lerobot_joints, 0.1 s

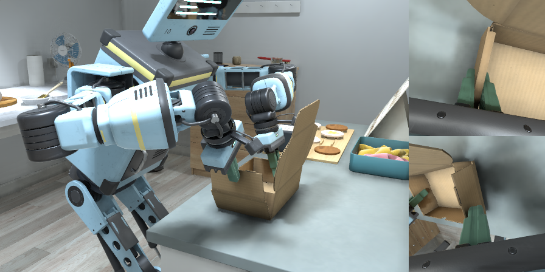R joints 117 74 -77 107 117 -80 36, 470 -315 124, 3 53 -85, -5 -85 -53, 0. L joints 124 11 -96 102 -105 84 -90, 490 -27 39, 29 -2 -96, -5 -100 1, 9. Torso joints 357. Base. Camera 780 -1100 447, -42 87 -27, 90 44 1
{"right_j1.pos": 117.4, "right_j2.pos": 74.0, "right_j3.pos": -77.0, "right_j4.pos": 106.9, "right_j5.pos": 117.5, "right_j6.pos": -80.4, "right_j7.pos": 36.3, "right_grip.pos": 0, "left_j1.pos": 124.2, "left_j2.pos": 10.7, "left_j3.pos": -95.5, "left_j4.pos": 101.9, "left_j5.pos": -104.6, "left_j6.pos": 83.7, "left_j7.pos": -90.4, "left_grip.pos": 8, "t1.pos": 356.8, "forward.pos": 0.0, "left.pos": 0.0, "turn_left.pos": 0.0}

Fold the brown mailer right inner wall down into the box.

{"right_j1.pos": 117.8, "right_j2.pos": 72.1, "right_j3.pos": -76.3, "right_j4.pos": 108.1, "right_j5.pos": 117.0, "right_j6.pos": -79.9, "right_j7.pos": 39.7, "right_grip.pos": 0, "left_j1.pos": 124.0, "left_j2.pos": 10.6, "left_j3.pos": -95.9, "left_j4.pos": 102.0, "left_j5.pos": -105.0, "left_j6.pos": 83.5, "left_j7.pos": -90.3, "left_grip.pos": 0, "t1.pos": 356.5, "forward.pos": 0.0, "left.pos": 0.1, "turn_left.pos": 0.0}
